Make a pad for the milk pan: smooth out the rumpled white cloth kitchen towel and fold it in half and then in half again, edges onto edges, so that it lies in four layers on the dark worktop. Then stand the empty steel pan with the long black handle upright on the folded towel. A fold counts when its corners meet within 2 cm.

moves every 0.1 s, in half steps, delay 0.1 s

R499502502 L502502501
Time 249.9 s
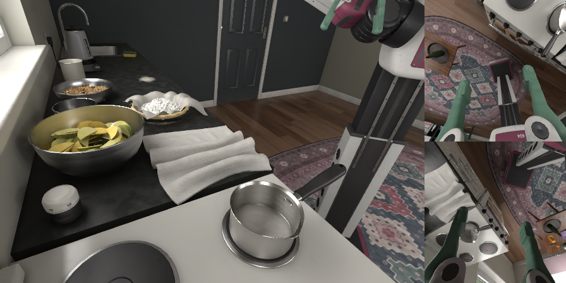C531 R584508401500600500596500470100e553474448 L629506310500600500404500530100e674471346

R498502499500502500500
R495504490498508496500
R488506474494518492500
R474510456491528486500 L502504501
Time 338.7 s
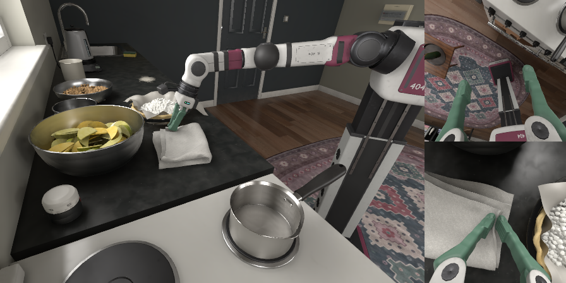C531 R470590418462592487471501596002e546534444 L629524310500600500404500530100e674489346

R480498501498500511500
R482500500498500511500
R482500500497500513500
R486502501496500510500
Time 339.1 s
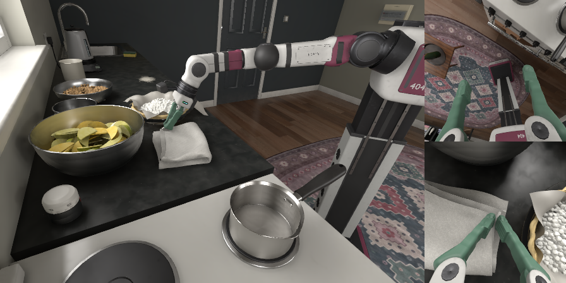C531 R466589419455588486471500596002e547534445 L629524310500600500404500530100e674489346

R490502499499500507500
hold
R498500499
hold
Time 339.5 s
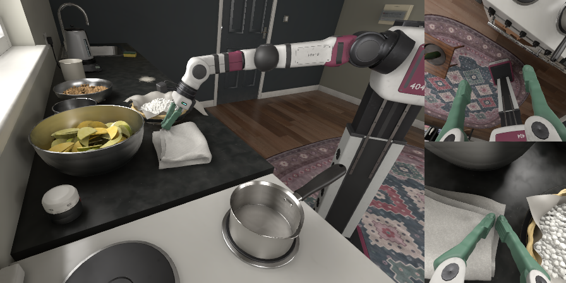C531 R464589419451586485471500596002e547535446 L629524310500600500404500530100e674489346

hold
R499502502500500500539
hold
hold
hold
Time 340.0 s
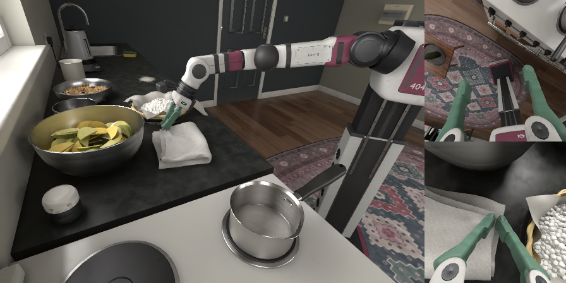C531 R464589419451586485471499596002e547535446 L629524310500600500404500530100e674489346

hold
hold
hold
hold
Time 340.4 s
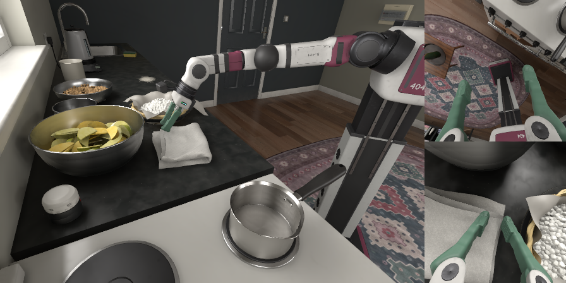C531 R464589419451586485471500596029e547535446 L629524310500600500404500530100e674489346

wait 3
R500500500
hold
R500498500
hold
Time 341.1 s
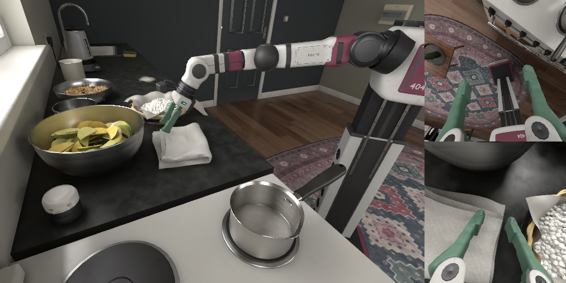C531 R464589419451586485471500596041e547535446 L629524310500600500404500530100e674489346

R503498503497500497500
R508498507494500495500
R511500512492500491500
R514502515492500491500
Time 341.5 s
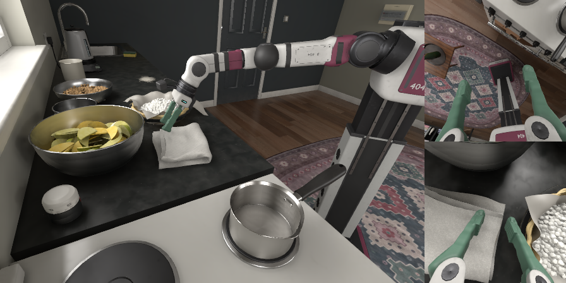C531 R465588419452586483471502596041e547534447 L629524310500600500404500530100e674489346

R512508511494500492500
R509514505495500493500
R507516501497500495500
R506516500498498496500
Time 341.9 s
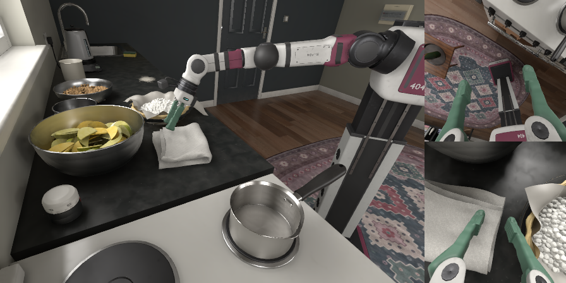C531 R467590422458588479471509595041e547535448 L629524310500600500404500530100e674489346

R504512501498498496500
R504510501
hold
hold
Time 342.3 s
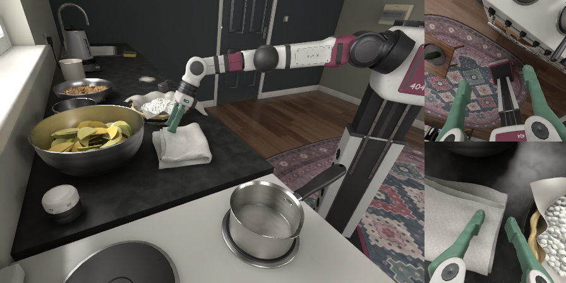C531 R468592422461589477471511595041e547536447 L629524310500600500404500530100e674489346

hold
R501502496501500498464
R501500493
R502500491500502500500
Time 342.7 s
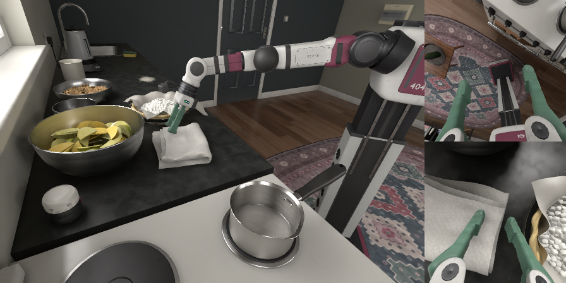C531 R469592421461590478471511595041e547536447 L629524310500600500404500530100e674489346

R504500490
R505500488
R504500490
R504500490
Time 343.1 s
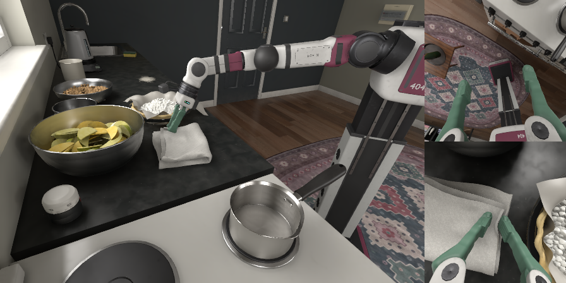C531 R469592419461589478471511595010e547536448 L629524310500600500404500530100e674489346

R502500489
hold
hold
hold
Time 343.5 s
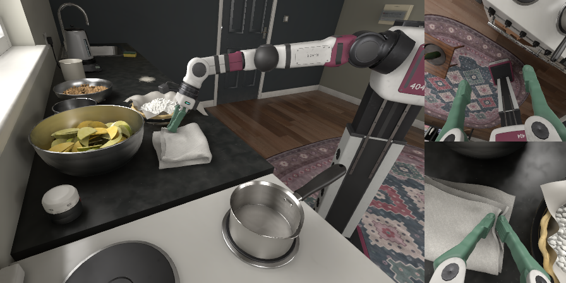C531 R470591417461589478471511595003e547536447 L629524310500600500404500530100e674489346

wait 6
R500498500502500501500
R497496500
R493496502502500504500
R487496502502500507500
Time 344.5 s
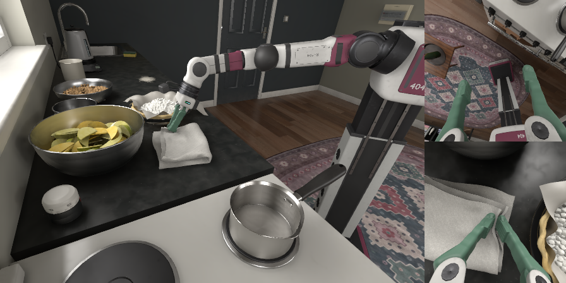C531 R470591418460589479471510595003e547535448 L629524310500600500404500530100e674489346

R483496501501500508500
R482500500499500507500
R482502500501500508500
R482500500
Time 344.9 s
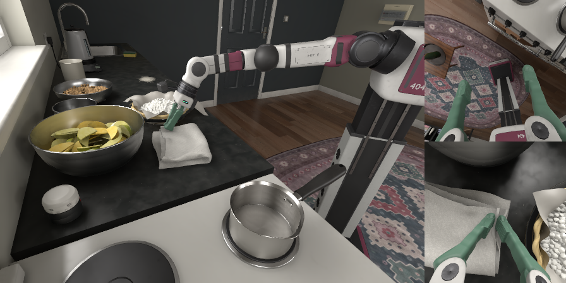C531 R467590418456587479471508595003e547536446 L629524310500600500404500530100e674489346

R484500500500500506500
R490502499
R494502500
R497502500502502501500
